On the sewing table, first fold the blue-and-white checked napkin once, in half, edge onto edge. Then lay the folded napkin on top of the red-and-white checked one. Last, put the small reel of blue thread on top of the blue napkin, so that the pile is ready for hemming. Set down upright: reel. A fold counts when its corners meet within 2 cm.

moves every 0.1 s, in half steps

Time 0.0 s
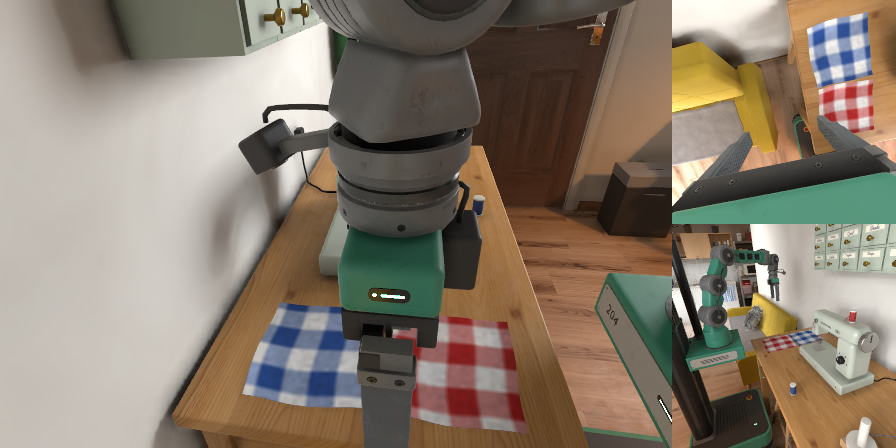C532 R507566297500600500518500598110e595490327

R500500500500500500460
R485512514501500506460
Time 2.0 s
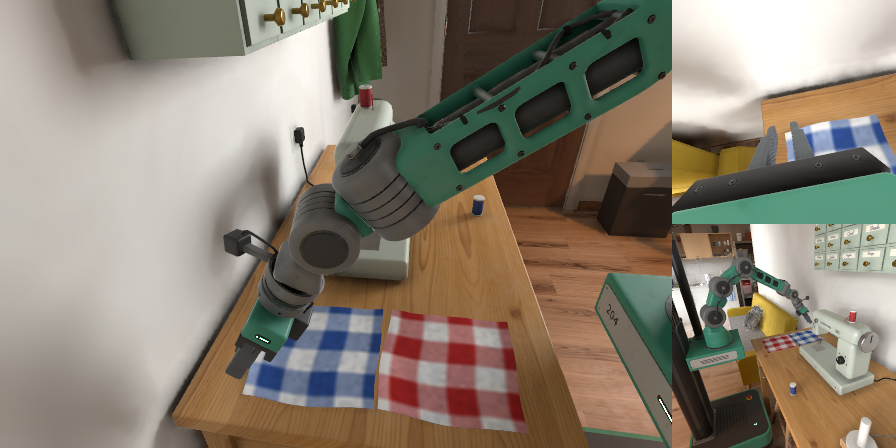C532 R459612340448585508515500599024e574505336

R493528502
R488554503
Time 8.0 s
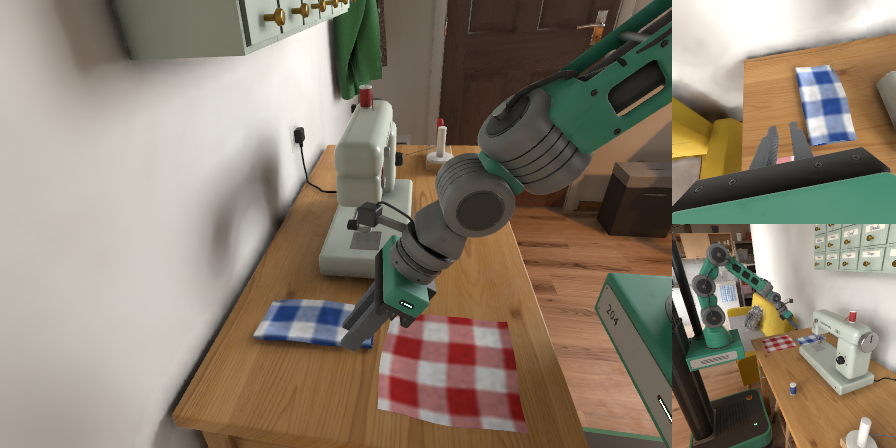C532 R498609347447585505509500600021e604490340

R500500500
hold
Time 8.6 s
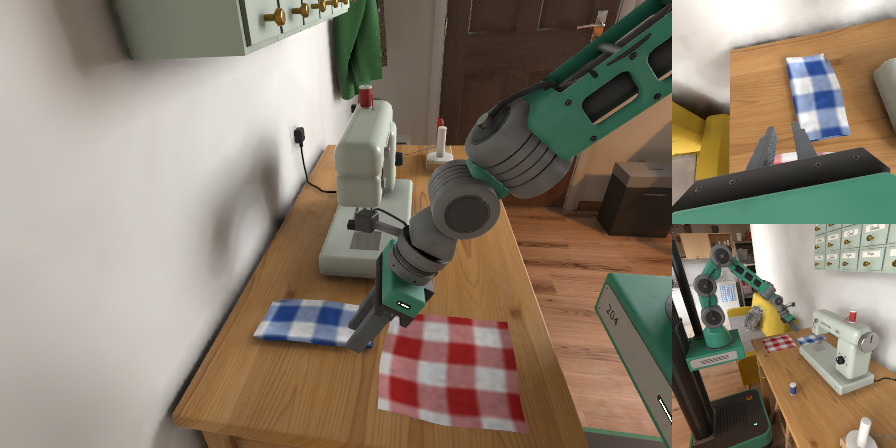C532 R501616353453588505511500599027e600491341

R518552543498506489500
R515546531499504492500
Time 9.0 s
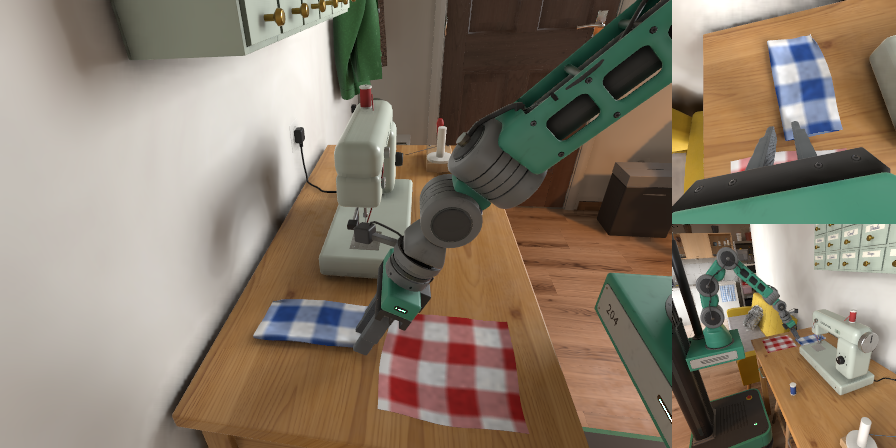C532 R503624358458590506514500599027e594494344

R503524502
R502512501
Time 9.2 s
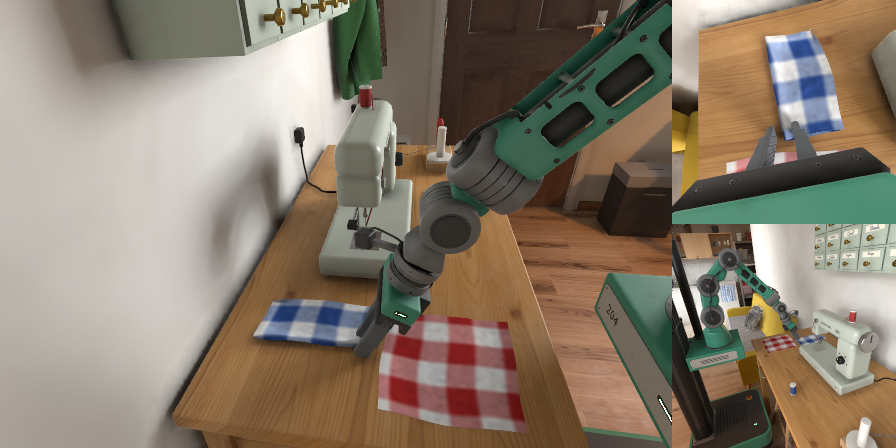C532 R503627359458590506514500599027e593495344

hold
hold
R501504498501500498473
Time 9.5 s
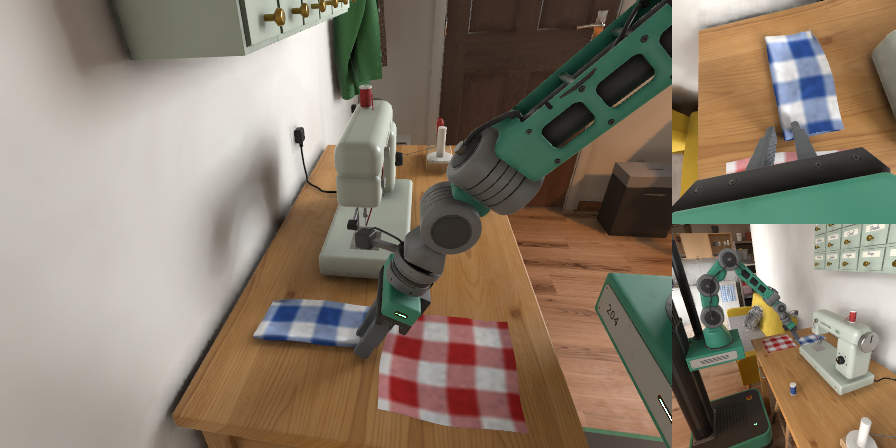C532 R503627359458590506514500599027e593495344

hold
hold
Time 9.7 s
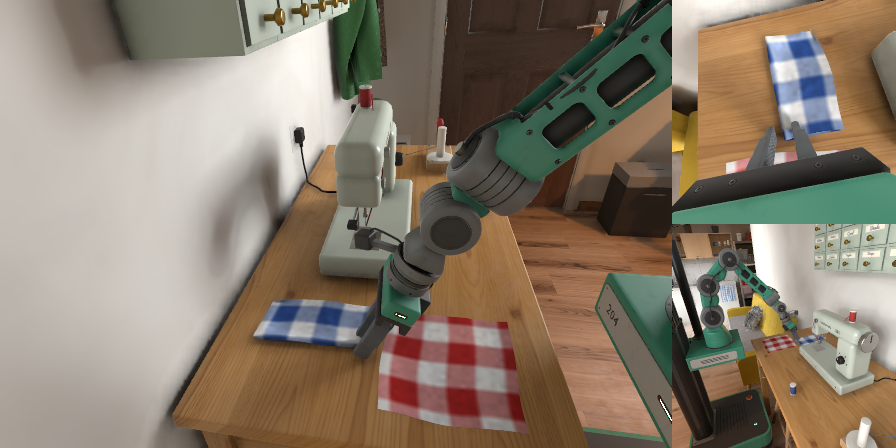C532 R503627359458590506514500599028e592495344

hold
hold
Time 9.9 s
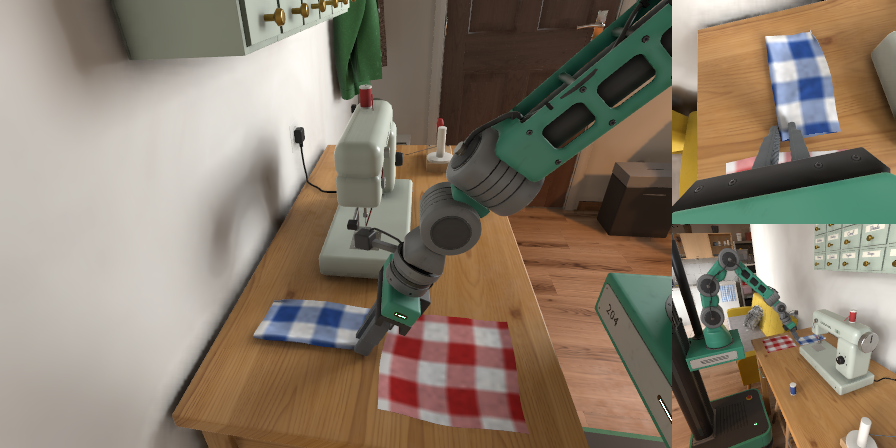C532 R503627359458590507514499599012e592495344

hold
R500504500498500499500
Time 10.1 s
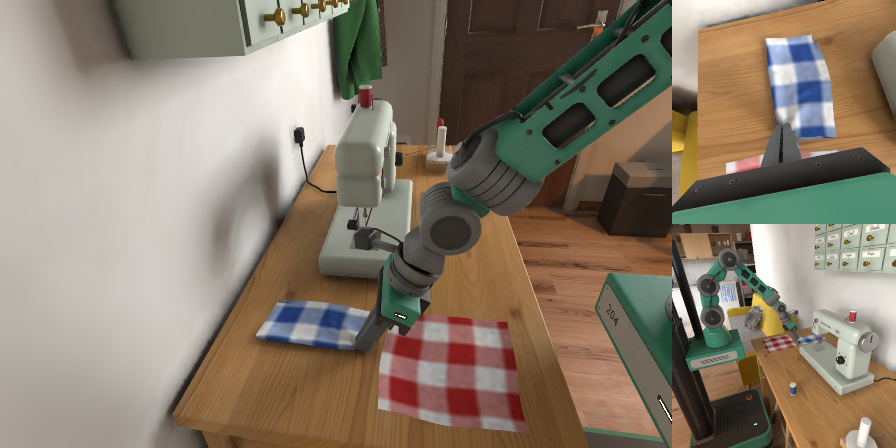C532 R503627359458590507514499599002e592495344

hold
hold
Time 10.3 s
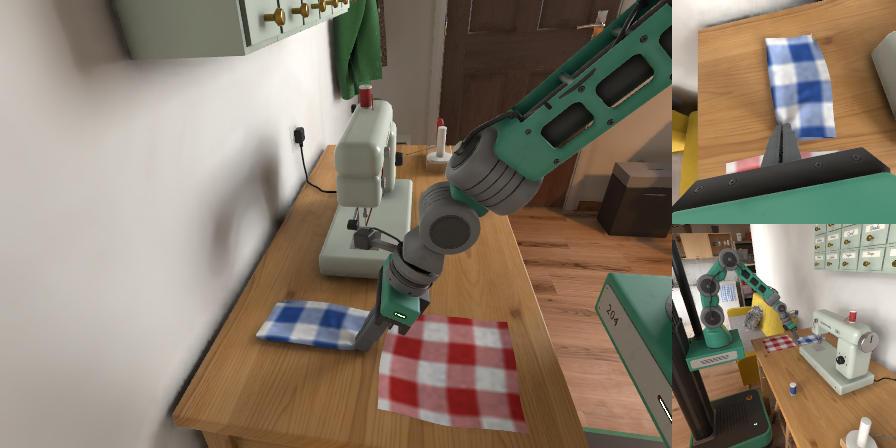C532 R503627359458591506514500599002e592495344

hold
R504494501500494500500
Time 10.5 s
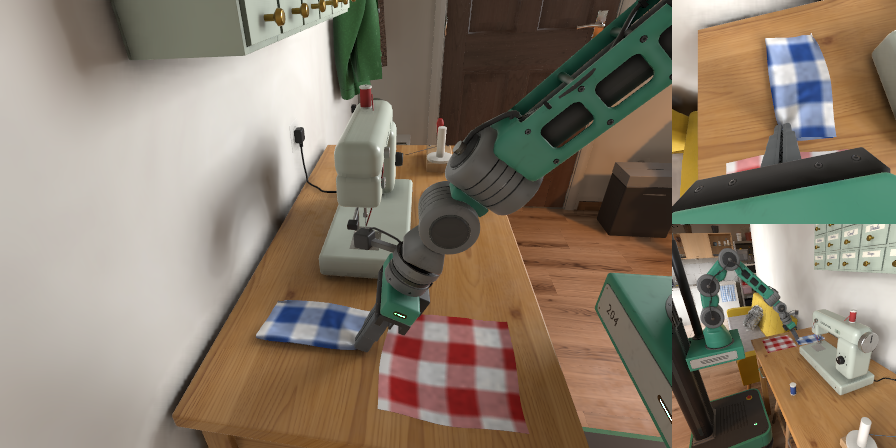C532 R503627359458591506514500599002e592495344

R509484502500488500500
R509480504499484502500
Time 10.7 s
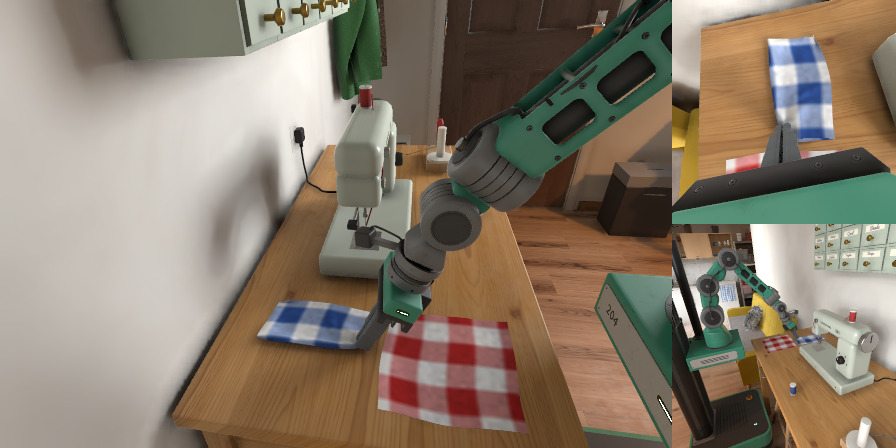C532 R504625359458591504510500599002e594494345

R509484504499482502500
R509492504500480503500
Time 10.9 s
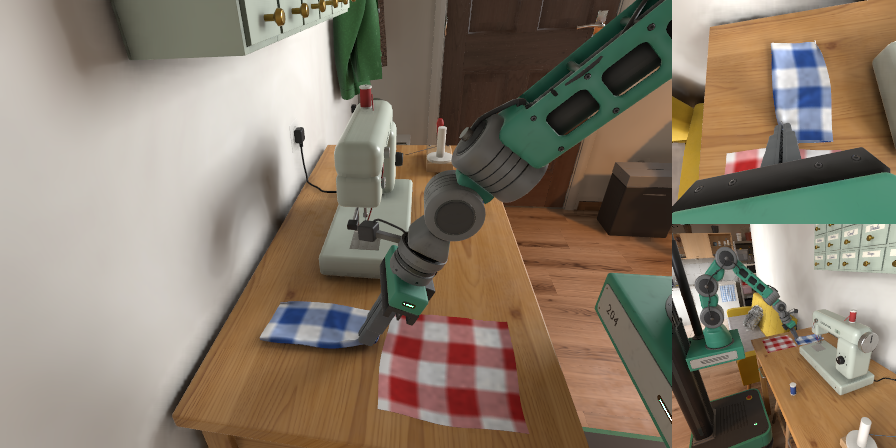C532 R505624359457590502506500600002e596494345

R509496504500480503500
R511496506500482503500
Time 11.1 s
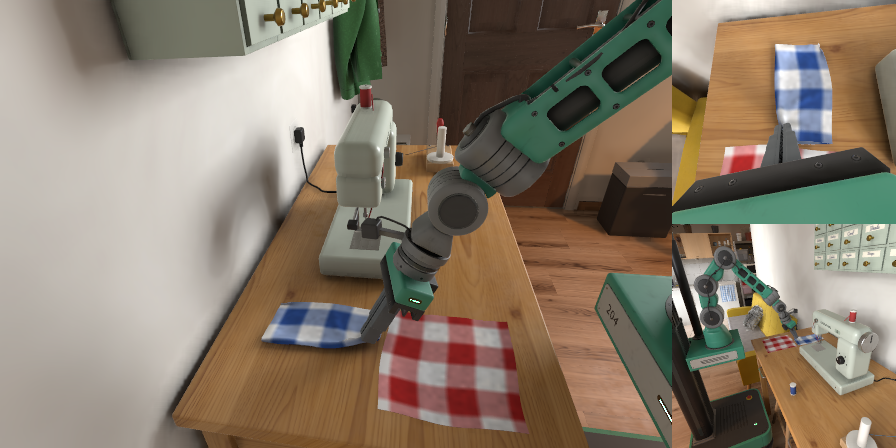C532 R506623360456590499497500600002e597493346

R510496507499482502500
R509496504499482502500
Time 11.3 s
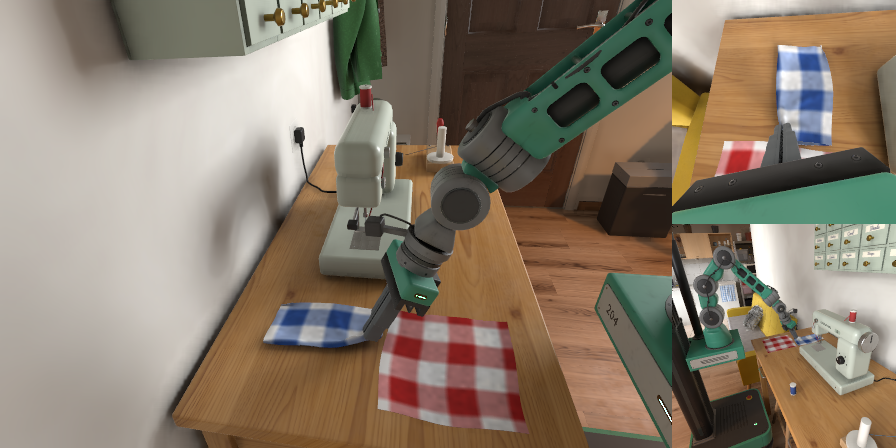C532 R507623360456590497492500600002e598493347

R506498505499484502500
R505500504499490502500
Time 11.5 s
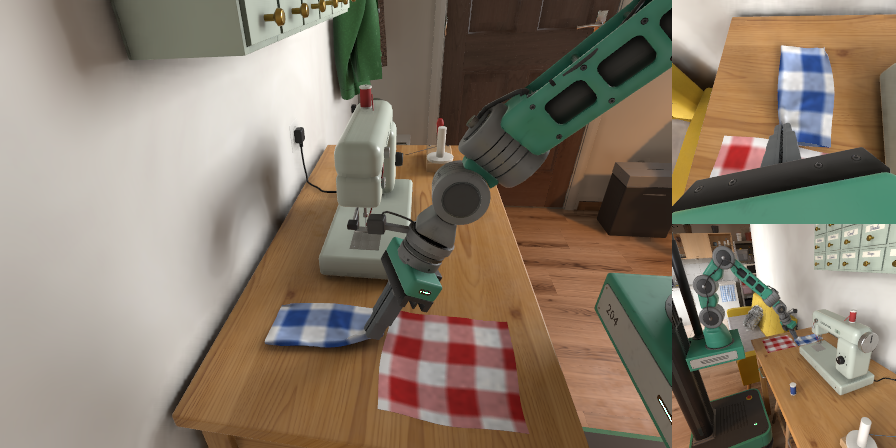C532 R508623361455589493485500599002e598493348

R503500502
hold
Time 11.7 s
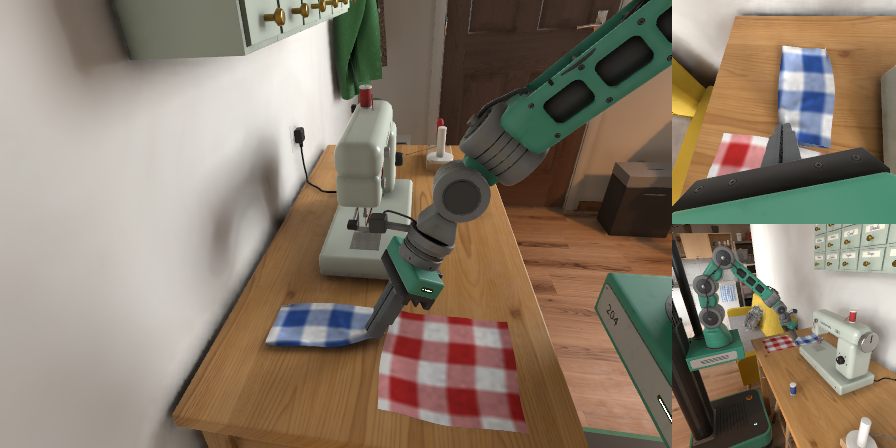C532 R508623361455589492483501599002e598493349

hold
hold
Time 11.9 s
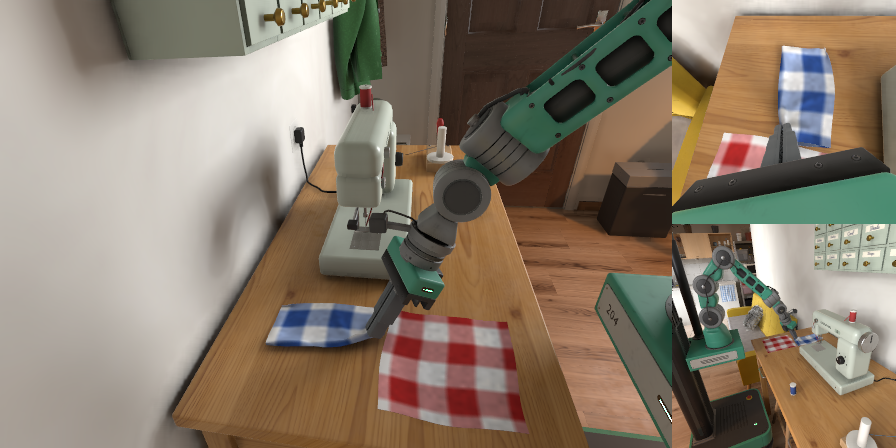C532 R508623361455589492483501599002e598493349

R507500508502492501500
R515500516502486501500
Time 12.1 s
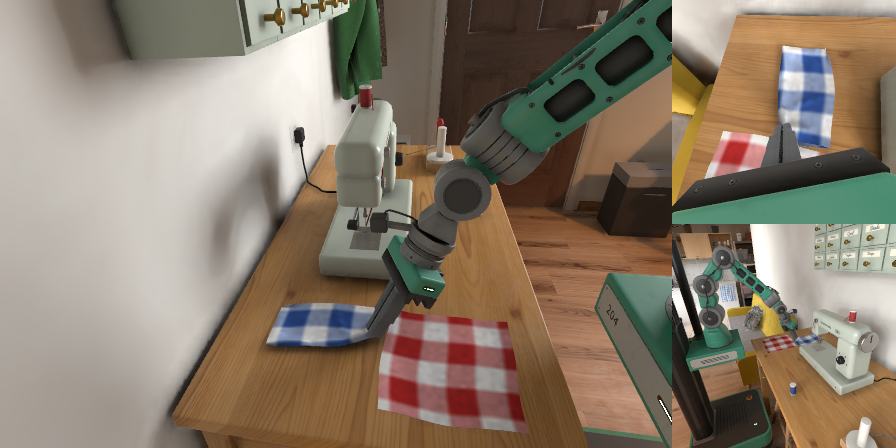C532 R509623362455589491480500598002e598493349

R522500521500484500500
R527500520500486497500
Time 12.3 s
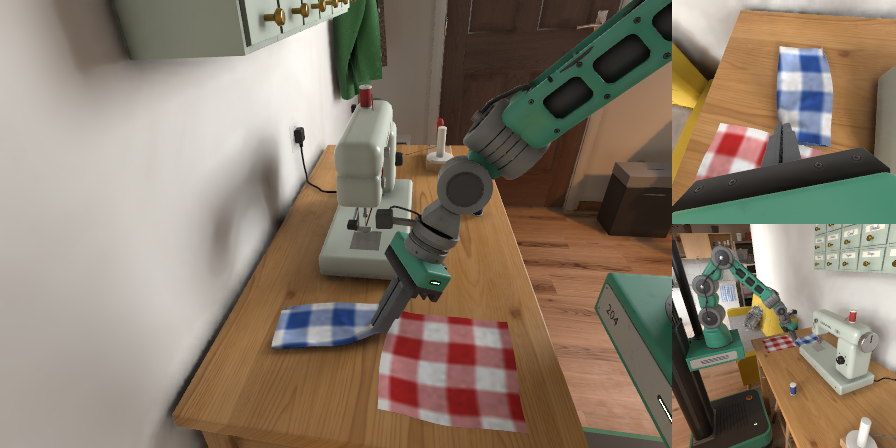C532 R511623364456589489475500597002e599493351

R543500512500492493500
R560500503503500490500
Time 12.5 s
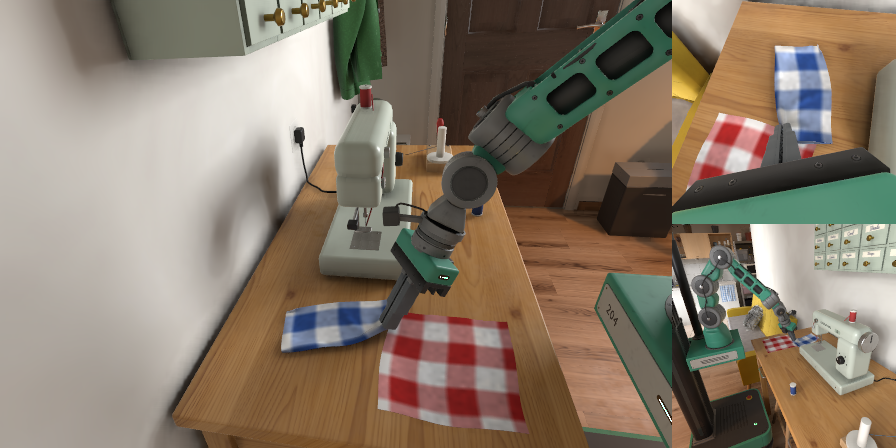C532 R514623365458590488473500596002e601493351

R571502485504512485500
R575504469504520481500
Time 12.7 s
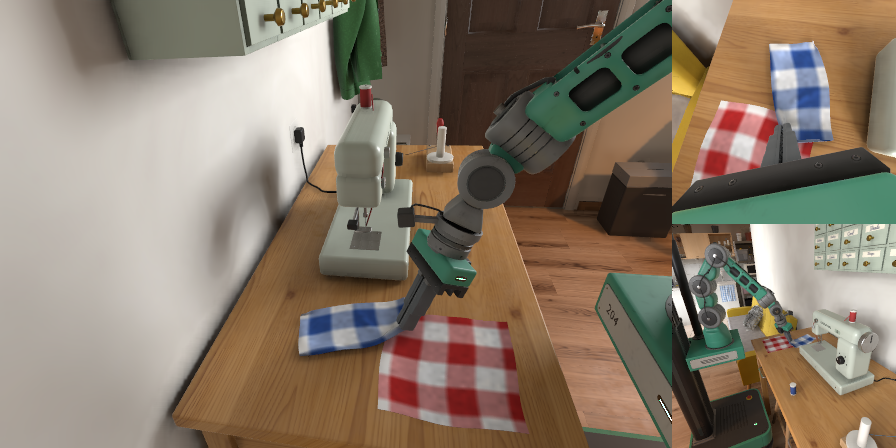C532 R521623364461592490476500597002e605491349

R575504453504526481500
R574504441503528480500
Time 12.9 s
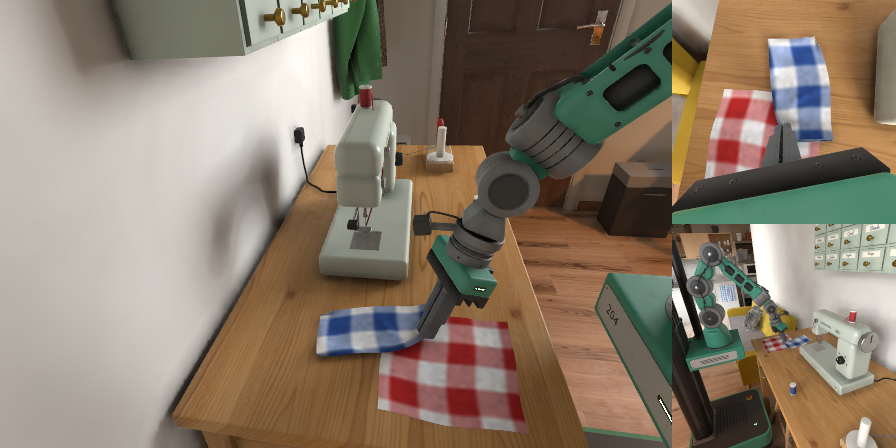C532 R529623360466594495484500599002e610489345

R575506433501530478500e542484467
R576506432500532480500e538486476
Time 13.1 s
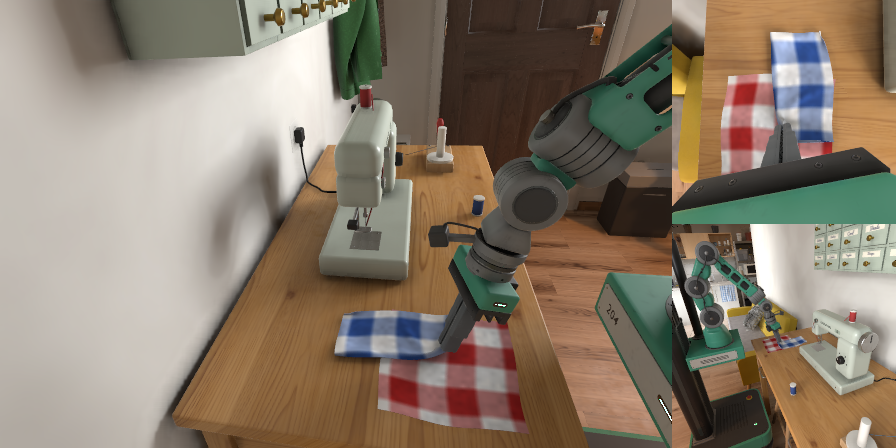C532 R538624352474597499497500600002e615487341

R577506433500532480500
R575506436497528480500
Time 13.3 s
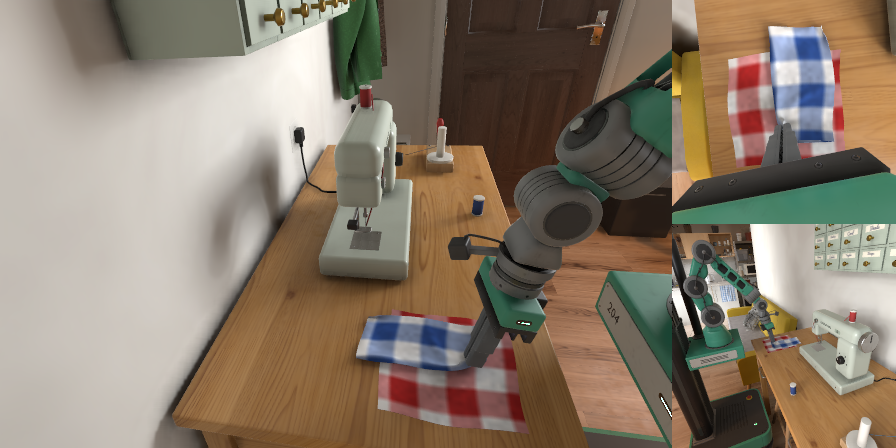C532 R546624345480598502509500600002e618486339

R563512445497518480500e523504492
R549516457498510483500
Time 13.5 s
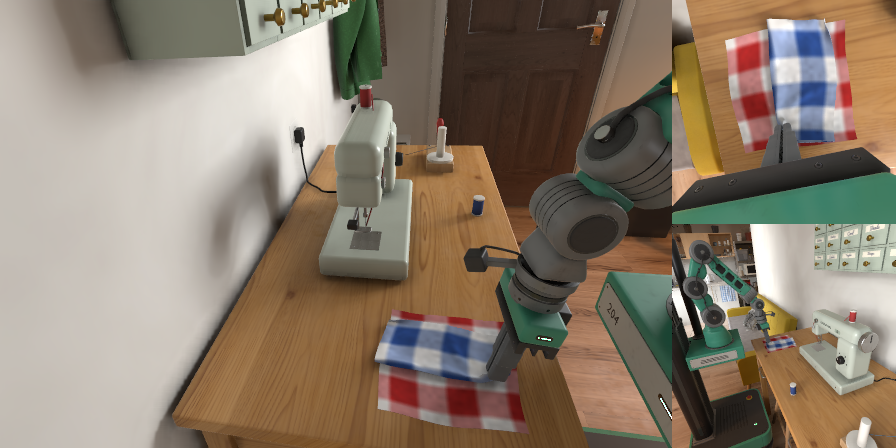C532 R551625341485599502514500599002e621486338

R529512474498504489500
hold
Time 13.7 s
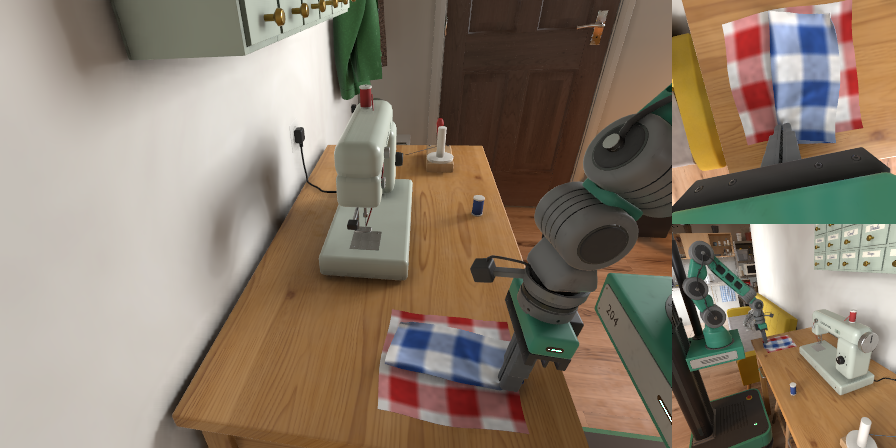C532 R555626338489599502515499599002e621487338

hold
hold
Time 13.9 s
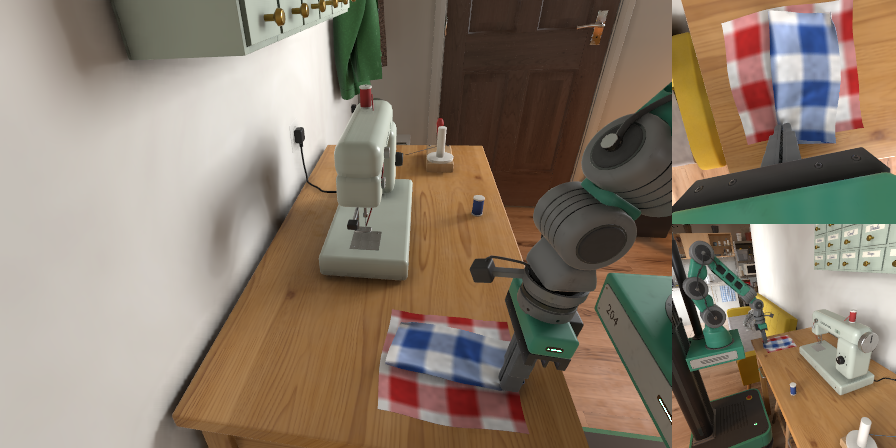C532 R555626338490599502515500599002e621487338

R500502500500500500514
hold
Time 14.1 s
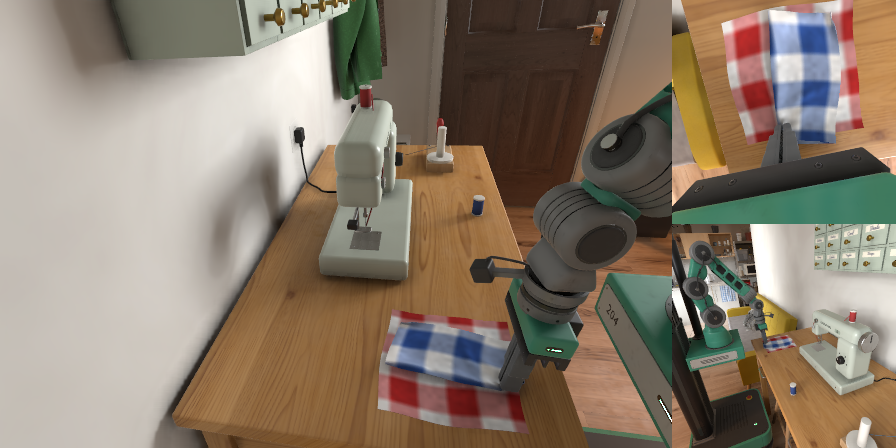C532 R555627338490599502515500599002e621487338

hold
hold
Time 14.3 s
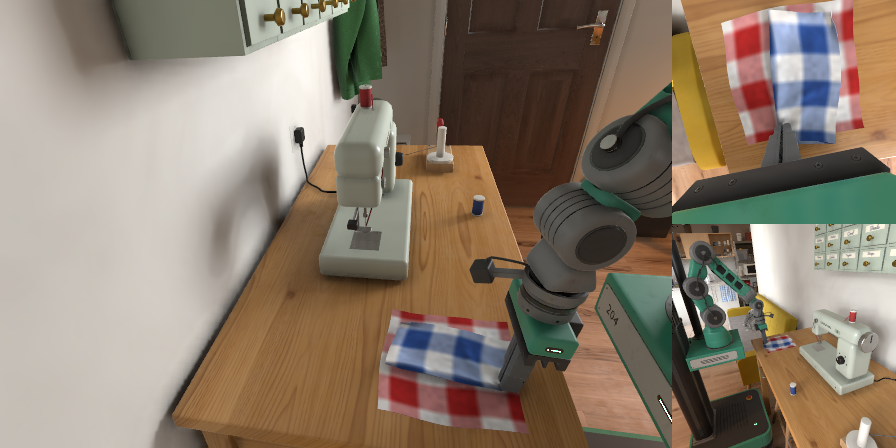C532 R555627338490599502515500599005e621487338

hold
hold
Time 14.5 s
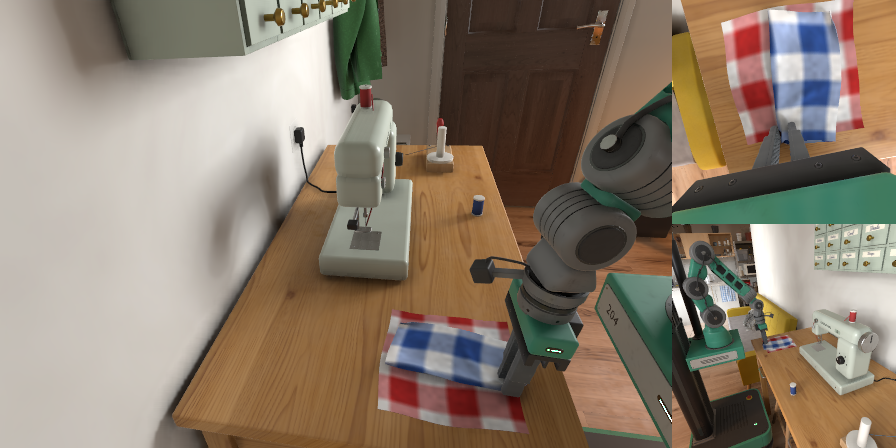C532 R555627338490599502515500599016e621487338

R500498500
R500474500
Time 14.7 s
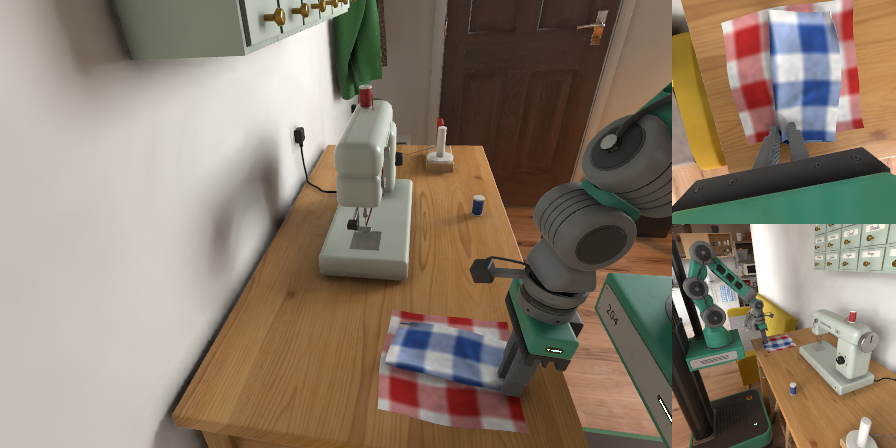C532 R555627338490599502515500599016e621487338

R499444502
R503426520e577498497
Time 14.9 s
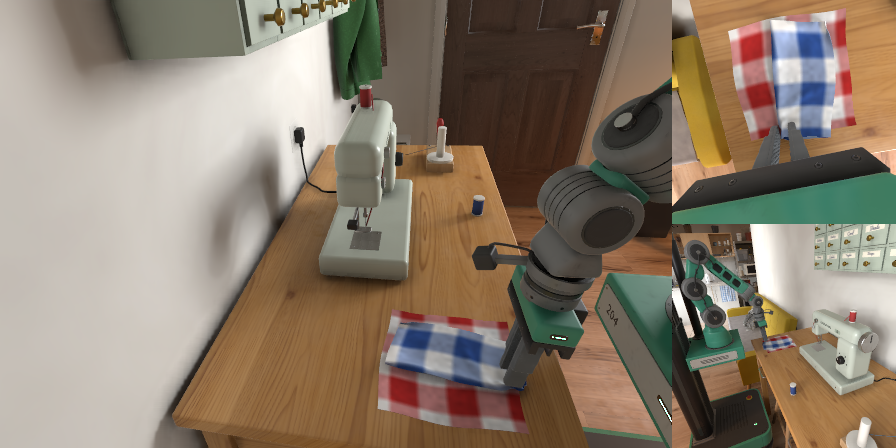C532 R555620338489599502515500599016e626486338

R509426544500504500538e579504494
R517448578500508500500e560506487
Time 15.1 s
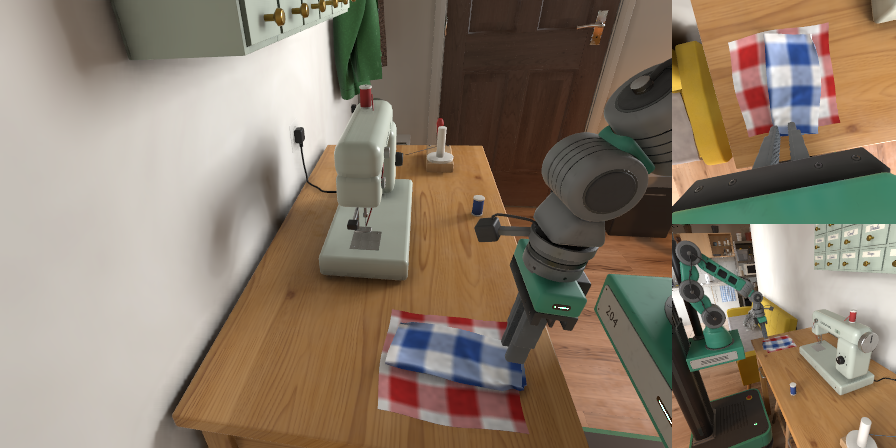C532 R556614342489599502516500599016e634487338

R522474601500510500500
R524496615500512500500
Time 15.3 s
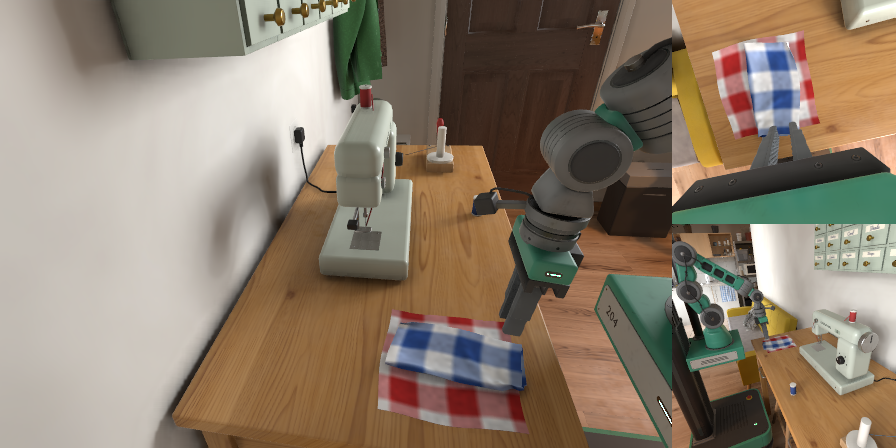C532 R558611351489599502519501598020e638487336

R524500618502512501500
R525498621502512501500
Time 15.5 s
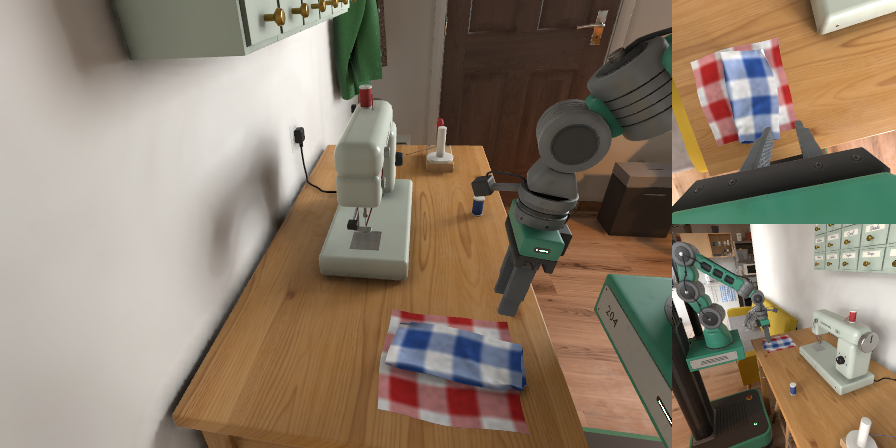C532 R560611363488599502523501597038e637487334

R526498622503512500500
R526500622504512501500
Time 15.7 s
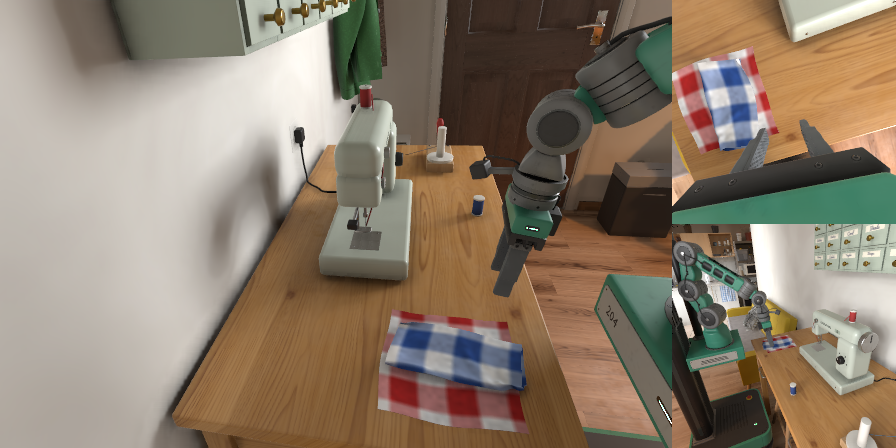C532 R563610378488599502528501596054e633486334

R526500619503512502500
R526500619503512502500
